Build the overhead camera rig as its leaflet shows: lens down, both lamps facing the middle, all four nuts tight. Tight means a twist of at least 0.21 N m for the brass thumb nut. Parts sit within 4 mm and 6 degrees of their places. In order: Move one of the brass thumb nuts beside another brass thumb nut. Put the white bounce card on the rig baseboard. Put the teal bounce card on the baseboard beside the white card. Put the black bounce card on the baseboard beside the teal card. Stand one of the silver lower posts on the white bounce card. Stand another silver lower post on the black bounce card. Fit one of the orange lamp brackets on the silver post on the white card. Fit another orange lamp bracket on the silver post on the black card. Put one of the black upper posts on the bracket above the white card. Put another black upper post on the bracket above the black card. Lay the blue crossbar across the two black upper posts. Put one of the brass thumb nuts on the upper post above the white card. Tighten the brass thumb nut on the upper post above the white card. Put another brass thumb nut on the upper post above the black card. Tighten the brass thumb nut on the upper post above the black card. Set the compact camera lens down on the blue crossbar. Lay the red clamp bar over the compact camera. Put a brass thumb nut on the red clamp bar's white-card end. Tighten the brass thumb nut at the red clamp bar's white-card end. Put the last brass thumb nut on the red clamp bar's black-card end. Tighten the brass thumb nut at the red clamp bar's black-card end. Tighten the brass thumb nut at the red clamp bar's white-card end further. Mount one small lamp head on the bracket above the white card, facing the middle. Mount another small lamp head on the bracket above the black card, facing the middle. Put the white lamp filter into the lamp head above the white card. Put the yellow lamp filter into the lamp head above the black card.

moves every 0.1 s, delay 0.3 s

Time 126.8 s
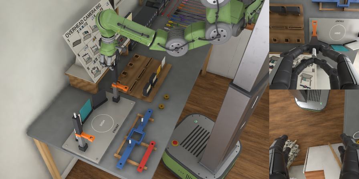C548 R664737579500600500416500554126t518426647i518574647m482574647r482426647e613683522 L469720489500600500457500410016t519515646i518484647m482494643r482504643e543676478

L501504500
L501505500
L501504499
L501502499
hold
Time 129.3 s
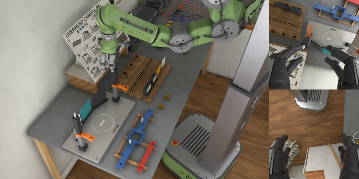C548 R664737579500600500416500554126t518426647i518574647m482574647r482426647e613683522 L472709473500600500490500401071t519544647i518457647m482458647r482543647e546669474

L514548461499472500500
L519551466499472500500
L523551468499472500500
L526551470499472501500
L527550472499473501500
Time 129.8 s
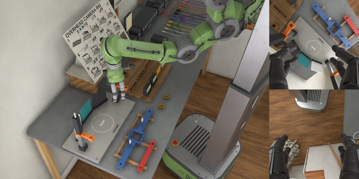C548 R664737579500600500416500554126t518426647i518574647m482574647r482426647e613684522 L478729452500600500535500406088t519552646i518448647m482449646r482552646e550679470

L528549474499473500500
L528547475499472500500
L526544477499474501500
L522539480499478501500
L517529486499486500500
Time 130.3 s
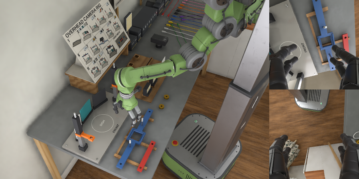C548 R664737579500600500416500554126t518426647i518574647m482574647r482426647e614684522 L493758436501600500579500439088t519552646i518448647m482449646r482552646e561691470

L511518492499493500500
L505508497
hold
L501500500
hold
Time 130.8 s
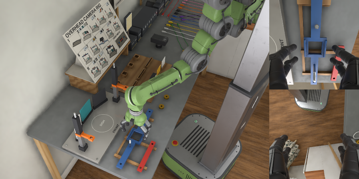C548 R664737579500600500416500554126t518426647i518574647m482574647r482426647e614684522 L500771430501600500591499459088t519552646i518448647m482449646r482552646e563694471

L501501501
L501509502
L502517502t500494500i500502500m500503500r500497500
L502520501t500489500i500508500m500509500r500491500
L501517500t500487500i500512500m500512500r500488500
L500510500t500492500i500511500m500505500r500489500
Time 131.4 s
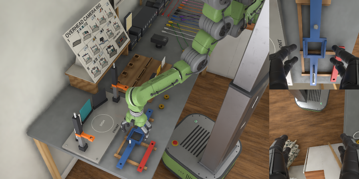C548 R664737579500600500416500554126t518426647i518574647m482574647r482426647e614684522 L500773430500600499591499458088t519552646i518448647m482449646r482552646e563694471

L501504500t500499500m500507500r500493500
Lt500489499i500519498m500522498r500481498
Lt500479496i500533493m500535492r500467493
Lt500477496i500535492m500536491r500465492
Lt500478496i500533492r500466492
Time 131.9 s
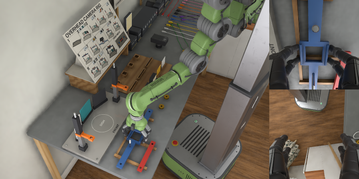C548 R664737579500600500416500554126t518426647i518574647m482574647r482426647e614684522 L501780430500600500591499458069t519542647i518457647m482457646r482542646e562695470

Lt500480496i500531493m500532492r500468492
Lt500482497i500529494m500530494r500470494
Li500527494m500529494r500472494
Lt500483498i500526495m500528495r500473495
L500498500t500484498m500527495r500474495
L500491500i500525495
L498481499
L494464501t500483497i500526495m500528494r500473494
L489450505
L480442509
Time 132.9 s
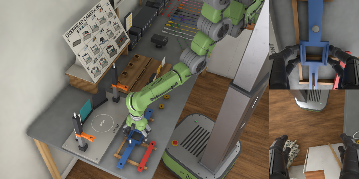C548 R664737579500600500416500554126t518426647i518574647m482574647r482426647e614684522 L501779430501600500591499458066t519541647i518459647m482459647r482541647e563695470

L472441513
L468442516
L466443517
L464443517
L462443517
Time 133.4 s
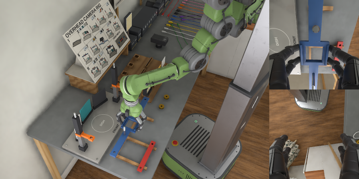C548 R664737579500600500416500554126t518426647i518574647m482574647r482426647e614684522 L493755433500600499591500458066t519541646i518459647m482459647r482541646e561691470

L462442517
L463441518e462467495
L464444518e463463497
L465449517e466460498
L471465514e473468500
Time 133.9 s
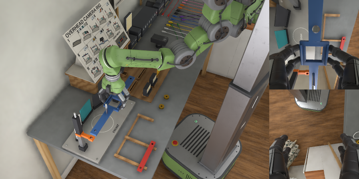C548 R664737579500600500416500554126t518426647i518574647m482574647r482426647e613683522 L472723442500600499591499458066t519541646i518459647m482459647r482541646e541678466

L477481511e480479501
L487500507e490495501
L496509504
L501508502
hold
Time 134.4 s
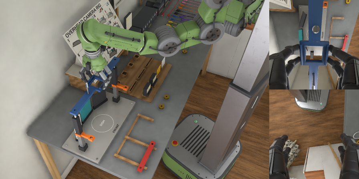C548 R664737579500600500416500554126t518426647i518574647m482574647r482426647e613683522 L456706449501600499591499458066t519541646i518459647m482459647r482541646e528665465

L502498500
hold
hold
L502500500
L502502501
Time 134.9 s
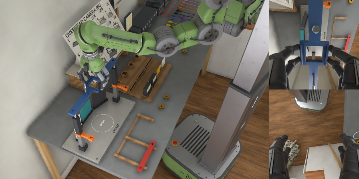C548 R664737579500600500416500554126t518426647i518574647m482574647r482426647e614683522 L455709450501600499591499458066t519541646i518459647m482459647r482541646e528666466

L503503501
L503504501
L503503501
L502503500500501500500
L501503500
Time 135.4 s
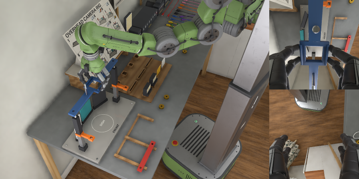C548 R664737579500600500416500554126t518426647i518574647m482574647r482426647e613683522 L456710450501600500591499458066t519541646i518459647m482459647r482541646e529668466

L501504500
L501503500
L502503500
L502503500
L502503500
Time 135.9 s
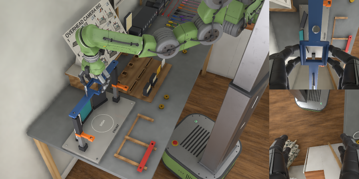C548 R664737579500600500416500554126t518426647i518574647m482574647r482426647e613683522 L456713450501600500591499457066t519541646i518459647m482459647r482541646e529669466

L502503500
L502503500500500501500
L501503501
L501503501
L501504500
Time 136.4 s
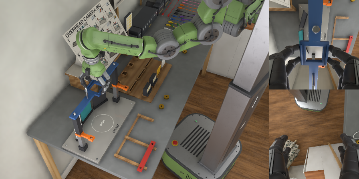C548 R664737579500600500416500554126t518426647i518574647m482574647r482426647e613683522 L456716450501600499591499458066t519541646i518459647m482459647r482541646e530670466

L502503500
L502501500
L502498500
hold
L501498500
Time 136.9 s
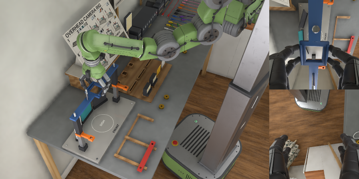C548 R664737579500600500416500554126t518426647i518574647m482574647r482426647e613683522 L456718450500600500591500458066t519541646i518459647m482459647r482541646e530672466

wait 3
Lt500490499i500516498m500517498r500484498
L502497501t500498500i500503500m500503500r500497500
Lt500501500i500499500m500499500r500501500
Lt500501500i500499500m500499500r500501500
Lt500502500i500498500m500498500r500501500
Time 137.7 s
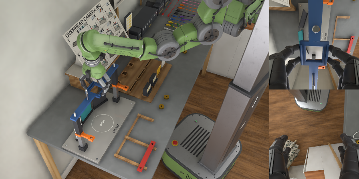C548 R664737579500600500416500554126t518426647i518574647m482574647r482426647e613683522 L456718450500600500591500458067t519541646i518459647m482459647r482541646e530672466

L502498500t500502500i500498500m500498500r500502500
L501493500t500507500i500493500m500493500r500507500
L501486501t500508500i500492500m500492500r500509500
L503476501500501500500r500507500
L507469501500502500500t500495500i500503500m500503500r500496500
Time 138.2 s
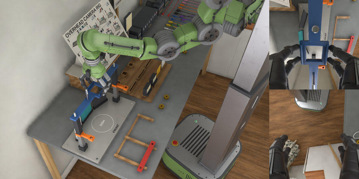C548 R664737579500600500416500554126t518426647i518574647m482574647r482426647e613683522 L456717451500600500591500458073t519545647i518456647m482456647r482544647e530671466

L512462502500504500500t500488500i500511500m500511500r500488500e506475501
L517461503500504499500t500486500m500511500e511470502
L517470503500503499500t500492500i500511500m500512500r500488500
L512482502t500495500i500511500m500511500r500489500
L506491501t500496500i500505500m500505500r500495500
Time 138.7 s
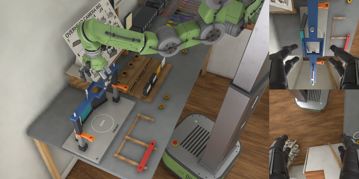C548 R664737579500600500416500554126t518426647i518574647m482574647r482426647e613683522 L459703451499600500589500454071t519543647i518456647m482456647r482543647e532661467

Lt500495500i500505500m500505500r500496500
Lt500499500m500502500
Lt500494499i500511498m500511498r500489498
Lt500498500i500502500m500501500r500499500
Lt500494499i500507499m500507499r500493499
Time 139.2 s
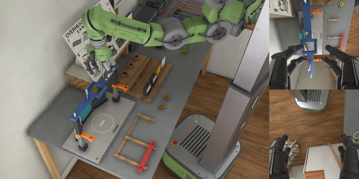C548 R664737579500600500416500554126t518426647i518574647m482574647r482426647e613683522 L463696452500600499588500453051t519533647i518467647m482467647r482533647e534658467

L503499501t500501500i500496500m500496500r500504500
Li500497500m500497500r500503500
L502500501
hold
hold
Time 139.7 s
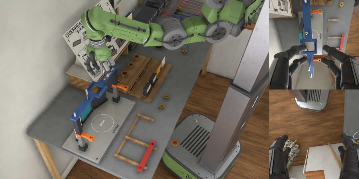C548 R664737579500600500416500554126t518426647i518574647m482574647r482426647e613683522 L463696452500600499588499453042t519530646i518472646m482472646r482528646e535658467

hold
B498503504
B491512515
B482523531
B473534546
